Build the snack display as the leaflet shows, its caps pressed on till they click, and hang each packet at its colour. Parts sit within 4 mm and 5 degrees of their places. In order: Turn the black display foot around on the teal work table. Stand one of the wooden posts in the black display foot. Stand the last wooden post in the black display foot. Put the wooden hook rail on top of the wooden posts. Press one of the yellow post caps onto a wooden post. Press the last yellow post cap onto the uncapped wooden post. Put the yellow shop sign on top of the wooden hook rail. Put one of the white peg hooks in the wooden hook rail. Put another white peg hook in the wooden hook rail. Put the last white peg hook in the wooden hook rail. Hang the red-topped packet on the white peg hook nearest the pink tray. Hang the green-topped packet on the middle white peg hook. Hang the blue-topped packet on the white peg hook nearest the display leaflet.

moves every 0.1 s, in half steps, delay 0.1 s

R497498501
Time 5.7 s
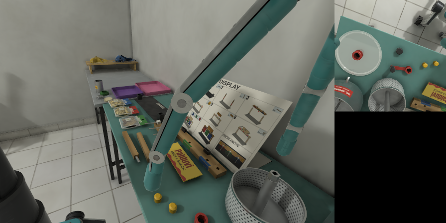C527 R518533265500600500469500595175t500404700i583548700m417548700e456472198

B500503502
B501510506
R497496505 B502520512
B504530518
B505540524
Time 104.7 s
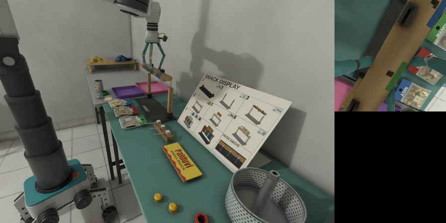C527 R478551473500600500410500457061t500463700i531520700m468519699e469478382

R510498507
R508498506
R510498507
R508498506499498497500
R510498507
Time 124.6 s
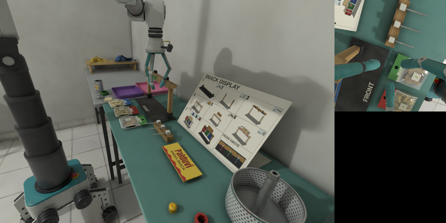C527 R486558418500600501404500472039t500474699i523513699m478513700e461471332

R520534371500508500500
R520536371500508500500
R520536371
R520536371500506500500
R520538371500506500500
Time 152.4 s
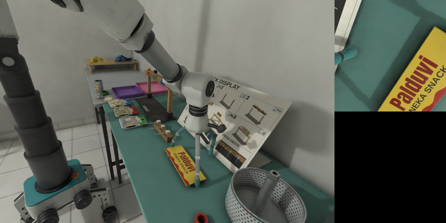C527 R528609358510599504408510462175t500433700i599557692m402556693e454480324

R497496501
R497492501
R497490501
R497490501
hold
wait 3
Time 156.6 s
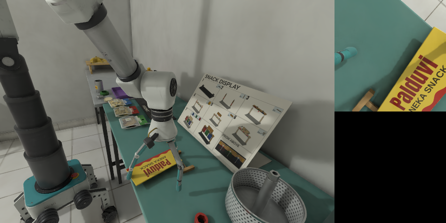C527 R498606335507599490443512581175t500433700i599557692m402556693e443463307

R455496489500548500500
R452498492500548500500
R452498496500548500500
R454498500500548500500
R453498502500548500500
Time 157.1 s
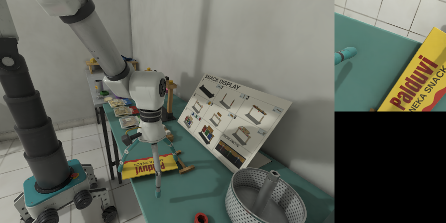C527 R489606333504599489472512595175t500433700i599557692m402556693e442460305

R453498505500546500500
R453498509500546500500
R453498512500546500500
R454498515500548500500
R453498516500548500500
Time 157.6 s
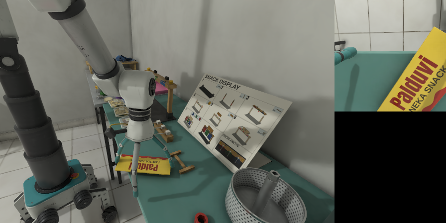C527 R479606334499599488510512599175t500433700i599557692m402556693e441458304

R453500519500548500500
R455502520500546500500
R455502523502546501500
R454502525502548501500
R455502527500548500500
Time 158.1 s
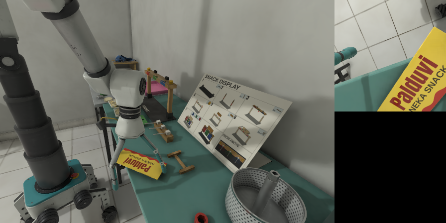C527 R469607338495599489544512589175t500433700i599557692m402556693e441458304

R454502529500548500500
R457502531500546500500
R456502533500546500500
R458502534500546500500
R455502537500546500500
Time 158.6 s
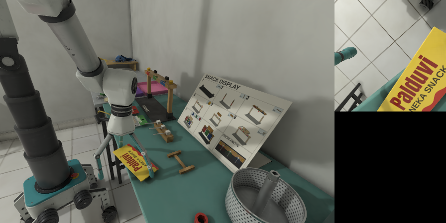C527 R460608344492599491572512568175t500433700i599557692m402556693e441459304

R453504538500540500500
R451504540500530500500
R455504535
R465502527502508501500
R479500517
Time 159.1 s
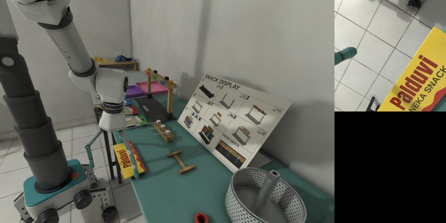C527 R450609352489599494588512546175t500433700i599557692m402556693e442462305

R490500508
hold
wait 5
R500498500
R500500500499500497500
hold
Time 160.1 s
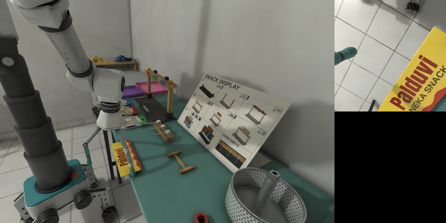C527 R448609354489599494588513545175t500433700i599557692m402556693e442463305

R497498501
R496498502500500500500
hold
R497498501
R502500501
R505502503
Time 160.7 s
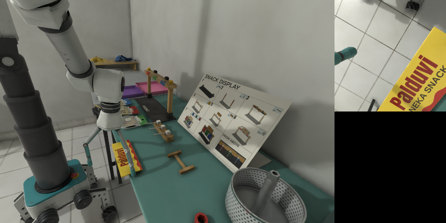C527 R448610354490599494588512545175t500433700i599557692m402556693e442464305

hold
R502500504
hold
hold
hold
Ri508505495m491505495
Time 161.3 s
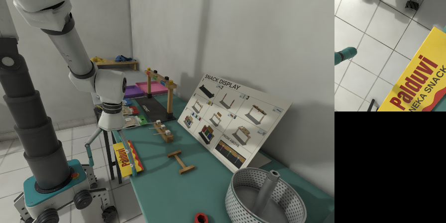C527 R449610355490599494588512545175t500433700i599557692m402556693e443464306

hold
Ri509504494m491505494
Ri508504495
Ri504502497m497502497
Ri501501499
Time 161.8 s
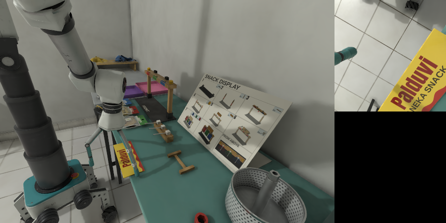C527 R449610355490599494588512545175t500433700i610563685m392562687e443464306

hold
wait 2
R497482501
R497464501
R497446501
R497440501
